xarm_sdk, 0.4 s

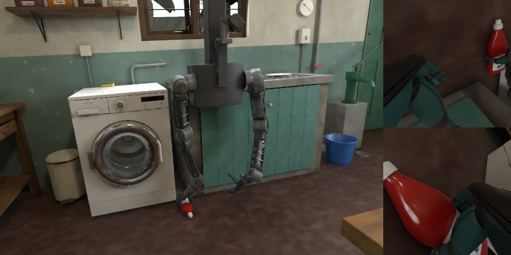R 3 -258 21, -23 1 -97, 6 -100 -3, 60, tips 16 10 125, 20 84 125, 4 86 125, -13 90 121. L 98 34 199, -90 -43 -6, -14 16 98, 96, tips 15 12 123, 21 -106 124, 4 -106 125, -13 -107 122. Base. Camera 1440 -534 1023, -93 23 -28, 25 97 -5
right.set_servo_cartesian([2.7, -258.5, 20.8, -178.4, 13.1, 3.6])
right.set_gripper_position(531)
right.move_thumb(16.1, 9.9, 124.7)
right.move_index(20.5, 84.2, 125.2)
right.move_middle(4.1, 85.5, 125.2)
right.move_ring(-12.6, 89.7, 121.3)
left.set_servo_cartesian([98.4, 33.9, 198.8, 93.6, -12.0, -65.2])
left.set_gripper_position(850)
left.move_thumb(15.1, 12.0, 123.1)
left.move_index(21.1, -105.7, 124.2)
left.move_middle(4.0, -106.2, 125.3)
left.move_ring(-12.5, -106.9, 121.5)
base.move(0.0, 0.0, 0.0)

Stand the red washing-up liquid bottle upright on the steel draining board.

right.set_servo_cartesian([3.4, -259.0, 24.0, -178.5, 13.1, 3.5])
right.set_gripper_position(401)
right.move_thumb(16.5, 48.9, 114.7)
right.move_index(20.2, 61.0, 122.3)
right.move_middle(4.3, 73.7, 123.3)
right.move_ring(-12.3, 84.1, 121.3)
left.set_servo_cartesian([98.9, 33.9, 200.9, 93.7, -12.0, -65.2])
base.move(0.0, -0.1, 0.0)
